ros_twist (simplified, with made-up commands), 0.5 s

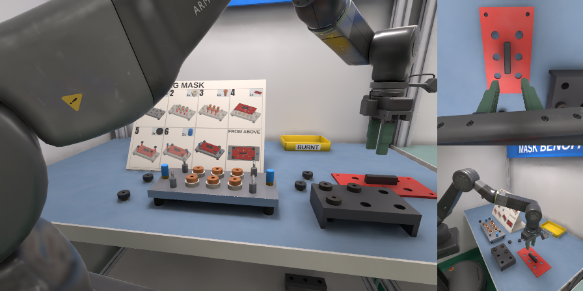R 598 -428 104, 0 1 -100, -98 -19 0, 35. Base. Camera -9 -212 265, 92 28 -28, 28 -96 -2

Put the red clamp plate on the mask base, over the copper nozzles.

twist: {linear: {x: 0.012, y: -0.038, z: -0.079}, angular: {x: 0.00, y: -0.01, z: -0.11}}
gripper: {position: 0.035}
cmd_vel: {linear: {x: 0.000, y: 0.000}, angular: {z: 0.000}}
